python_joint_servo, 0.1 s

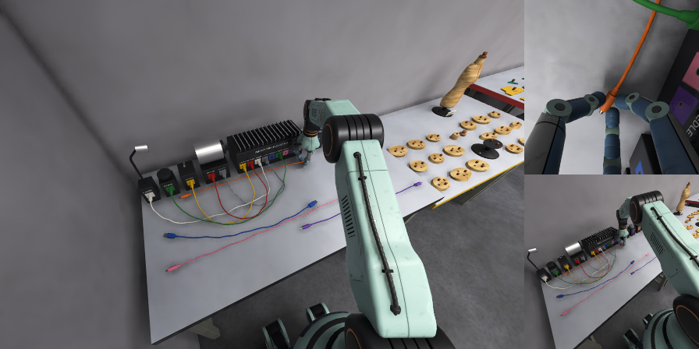R joints 21 56 53 4 63 -7, 601 -242 30, -1 0 -100, 96 -28 -1, 12, tips 0 -17 147, 10 7 147, -10 7 147. Torso joints 255. Base. Camera 47 183 681, 62 -24 -75, -36 -93 0
arm.servo_j([0.372, 0.978, 0.926, 0.063, 1.100, -0.117])
arm.gripper.move(0.012)
arm.move_thumb(0.000, -0.017, 0.147)
arm.move_index(0.010, 0.007, 0.147)
arm.move_middle(-0.010, 0.007, 0.147)
torso.move(0.255)
base.move(0.000, 0.000, 0.000)

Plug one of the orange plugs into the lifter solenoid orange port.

arm.servo_j([0.373, 0.978, 0.926, 0.064, 1.100, -0.118])
arm.gripper.move(0.000)
arm.move_thumb(0.000, -0.011, 0.145)
arm.move_index(0.010, 0.004, 0.147)
arm.move_middle(-0.009, 0.004, 0.146)
base.move(-0.004, -0.016, 0.000)
